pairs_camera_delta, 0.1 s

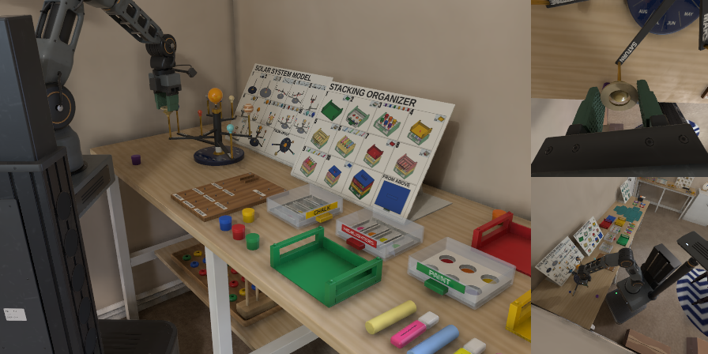R -315 -229 1531, 3 93 37, 76 22 -61, 45. Base. Camera 1285, -2 -93 -37

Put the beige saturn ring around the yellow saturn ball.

position x=+0 y=+3 z=+1 grip=-3 | base forward=+0 left=+0 turn_left=+0.0
